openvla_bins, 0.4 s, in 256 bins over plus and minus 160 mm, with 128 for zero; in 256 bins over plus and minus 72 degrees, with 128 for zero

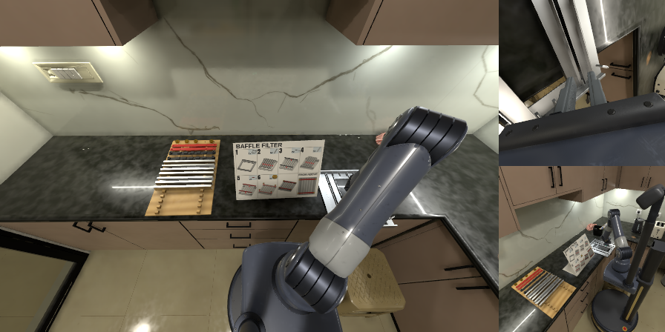R 556 187 751, 67 50 55, 74 -43 -51, 21. Base. Head 0 52. Camera 787, 0 -62 -78

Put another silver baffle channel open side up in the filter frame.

73 119 125 128 115 125 45 128 128 128 128 128
